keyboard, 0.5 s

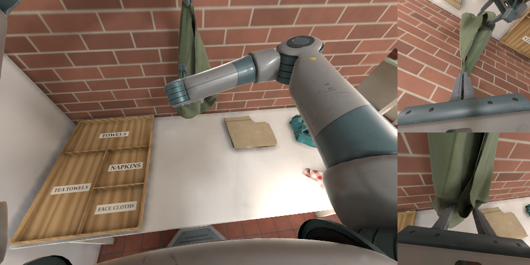R -20 424 573, 17 60 78, 98 0 -21, 56. L -34 83 604, -8 71 70, -77 40 -49, 3. Base. Head -7 51. Camera 1569, 0 78 63, 100 0 0

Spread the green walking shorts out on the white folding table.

R> d1 w1
